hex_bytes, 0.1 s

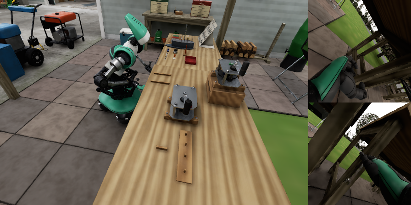R -9 927 1304, 54 80 -25, 74 -59 -32, 28, tips 55 104 74, 26 141 100, 4 152 102, -17 145 97, -40 123 85. L 55 953 1738, -5 7 -100, -98 -20 3, 28, tips 16 -17 107, 16 -77 108, 6 -44 74, -10 -40 66, -22 -39 59. Base. Camera 1447, 3 62 78, 100 -5 0

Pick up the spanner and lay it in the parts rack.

800800800800800800B41800800800800800800800800800800800800800800800800800800800800800B4F800800800800800800800800800800800800800800800800800800
